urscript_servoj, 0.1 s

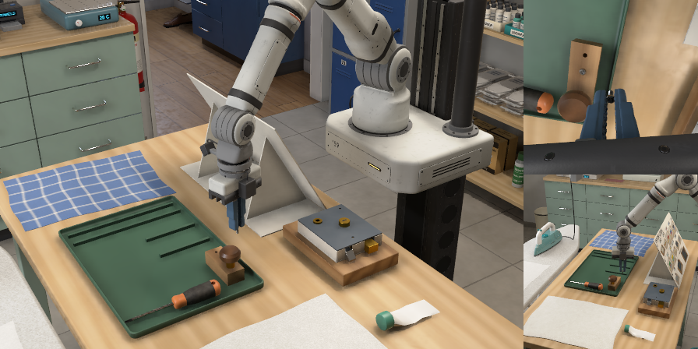R joints -17 39 100 0 40 -88, 591 161 109, 1 0 -100, -96 -27 -1, 8. Torso joints 609. Base. Camera 1240 1314 933, -46 -75 -47, -84 54 -2
servoj([-0.2958, 0.6815, 1.7451, -0.0050, 0.7048, -1.5405])
rq_move(237)
set_torso([0.609])
set_base([0.000, 0.000, 0.0000])

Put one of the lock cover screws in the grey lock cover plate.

servoj([-0.3796, 0.6026, 1.8679, 0.0005, 0.6597, -1.8485])
rq_move(255)
set_base([0.000, 0.000, -0.0001])
